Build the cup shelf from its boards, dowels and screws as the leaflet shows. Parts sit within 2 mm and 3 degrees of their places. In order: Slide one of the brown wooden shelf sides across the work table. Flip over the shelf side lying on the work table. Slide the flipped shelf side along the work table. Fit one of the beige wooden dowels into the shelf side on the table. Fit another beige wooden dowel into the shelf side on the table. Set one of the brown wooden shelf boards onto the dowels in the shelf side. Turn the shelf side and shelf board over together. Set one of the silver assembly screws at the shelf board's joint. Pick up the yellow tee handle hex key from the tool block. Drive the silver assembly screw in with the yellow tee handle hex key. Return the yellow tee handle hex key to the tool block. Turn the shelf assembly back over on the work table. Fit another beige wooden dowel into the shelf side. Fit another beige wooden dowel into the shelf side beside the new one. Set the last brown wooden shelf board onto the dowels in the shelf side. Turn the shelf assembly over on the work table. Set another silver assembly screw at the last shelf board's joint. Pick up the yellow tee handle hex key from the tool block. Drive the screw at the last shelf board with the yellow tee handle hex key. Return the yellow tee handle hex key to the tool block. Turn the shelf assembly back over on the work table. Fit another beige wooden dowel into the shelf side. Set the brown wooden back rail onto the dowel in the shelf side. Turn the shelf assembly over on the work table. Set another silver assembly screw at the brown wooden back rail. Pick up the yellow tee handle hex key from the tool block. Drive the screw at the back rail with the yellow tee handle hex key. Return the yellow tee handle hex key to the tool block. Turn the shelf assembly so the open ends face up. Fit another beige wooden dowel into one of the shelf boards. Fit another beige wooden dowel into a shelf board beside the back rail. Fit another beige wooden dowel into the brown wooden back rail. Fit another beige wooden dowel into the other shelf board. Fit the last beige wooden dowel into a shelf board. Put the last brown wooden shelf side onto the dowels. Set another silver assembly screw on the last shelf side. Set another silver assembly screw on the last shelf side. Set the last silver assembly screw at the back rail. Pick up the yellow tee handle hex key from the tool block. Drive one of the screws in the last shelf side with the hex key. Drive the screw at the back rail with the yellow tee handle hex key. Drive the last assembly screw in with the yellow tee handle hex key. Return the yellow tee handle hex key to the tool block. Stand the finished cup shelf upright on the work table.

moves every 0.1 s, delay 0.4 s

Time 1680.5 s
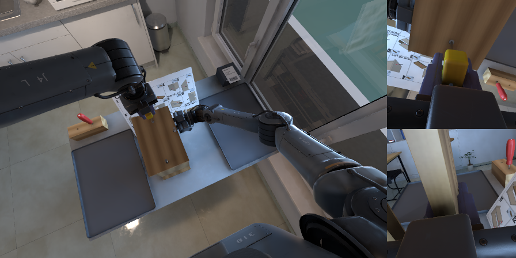C571 R461688319407500462462500593020e567628299 L460641318500600500415499448026e426534261

L505495499500483500500
L505495498500483500500
L504496498499483500500
L504496498499483500500
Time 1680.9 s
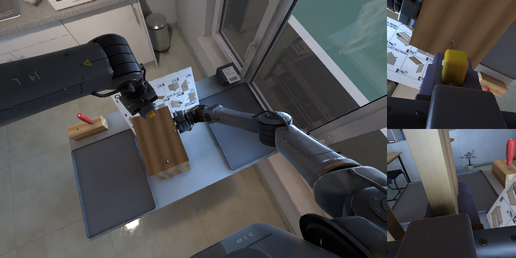C571 R461688319407500462462500593020e566628299 L461638317500600500425500434026e425534261

L504496498500483500500
L505496498500484500500e500499499
L504495498500484500500
L505495498500484500500
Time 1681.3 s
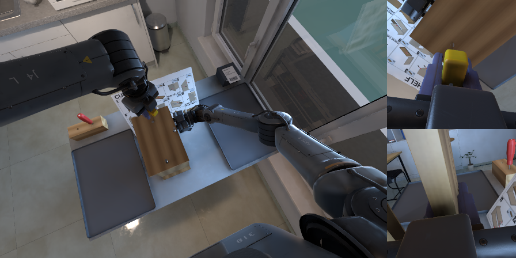C571 R461688319408500462462500592020e566628299 L463636317500600499445500416026e424535261

L506496497500484500500
L506497497500483500500
L507496498500483500500
L508496497499483500500
